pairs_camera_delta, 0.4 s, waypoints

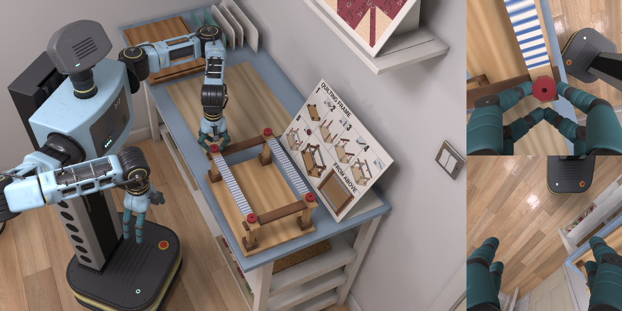R -236 164 1326, -2 64 77, 36 -71 60, 112, tips 19 -66 131, 19 66 131, -19 66 131, -19 -66 131. L -66 -40 1673, -2 65 76, -99 9 -10, 24, tips 19 20 130, 19 -20 131, -19 -6 126, -19 5 126. Base. Camera 2259, 1 -65 -76

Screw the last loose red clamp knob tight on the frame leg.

R: position x=+0 y=+0 z=+0 | L: position x=+17 y=+6 z=-5 rotation rx=-1.0 ry=+40.5 rz=+47.7 grip=-14 thumb thumb_x=+0 thumb_y=-9 thumb_z=-2 index index_x=+0 index_y=+15 index_z=-4 middle middle_x=+0 middle_y=+1 middle_z=+1 ring ring_x=+0 ring_y=-1 ring_z=+1 | base forward=+0 left=+0 turn_left=+0.0
